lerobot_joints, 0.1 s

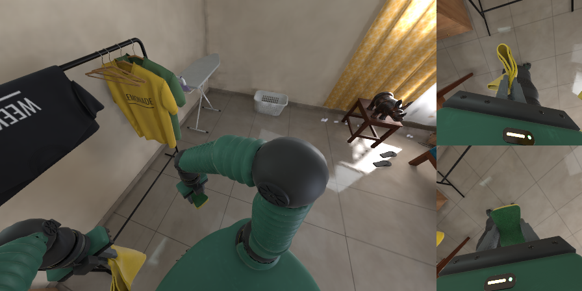R joints 24 1 32 134 -1 46 9, 343 -166 211, 0 0 -100, -1 -100 0, 52. L joints 20 -7 26 127 4 60 4, 343 154 283, 0 0 -100, -1 -100 0, 8. Torso joints 717. Base. Head -43 49. Camera 87 -60 841, 48 -45 -75, -68 -73 0
{"right_j1.pos": 24.5, "right_j2.pos": 1.4, "right_j3.pos": 32.0, "right_j4.pos": 133.6, "right_j5.pos": -1.1, "right_j6.pos": 45.5, "right_j7.pos": 9.1, "right_grip.pos": 47, "left_j1.pos": 19.9, "left_j2.pos": -7.1, "left_j3.pos": 25.9, "left_j4.pos": 126.6, "left_j5.pos": 3.5, "left_j6.pos": 59.9, "left_j7.pos": 3.6, "left_grip.pos": 8, "t1.pos": 716.8, "forward.pos": 0.0, "left.pos": 0.0, "turn_left.pos": 0.0, "pan.pos": -43.0, "tilt.pos": 48.8}

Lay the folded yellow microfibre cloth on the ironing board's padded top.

{"right_j1.pos": 24.1, "right_j2.pos": 1.6, "right_j3.pos": 32.3, "right_j4.pos": 133.3, "right_j5.pos": -1.5, "right_j6.pos": 45.7, "right_j7.pos": 10.0, "right_grip.pos": 46, "left_j1.pos": 20.1, "left_j2.pos": -6.9, "left_j3.pos": 25.5, "left_j4.pos": 126.6, "left_j5.pos": 3.6, "left_j6.pos": 59.8, "left_j7.pos": 2.8, "left_grip.pos": 4, "t1.pos": 716.8, "forward.pos": -7.5, "left.pos": -20.0, "turn_left.pos": 0.1, "pan.pos": -43.0, "tilt.pos": 48.8}
